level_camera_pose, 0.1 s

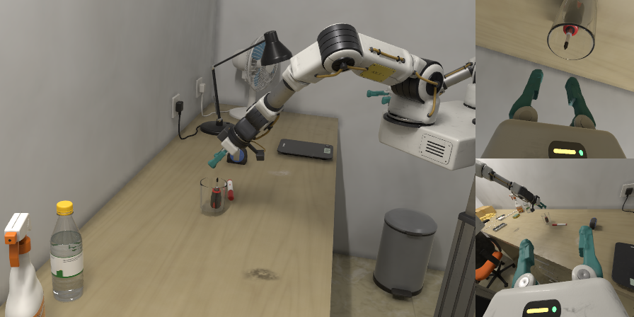R 514 390 1744, -93 7 -37, -37 -2 93, 72. L -20 528 1389, -57 78 26, -29 10 -95, 37. Camera 691, 3 35 94, 100 -8 0
R629598686407507463463498593072 L495632597443578526471510405037

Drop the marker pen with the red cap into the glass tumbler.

R628598686 L496630599447581525484520403048
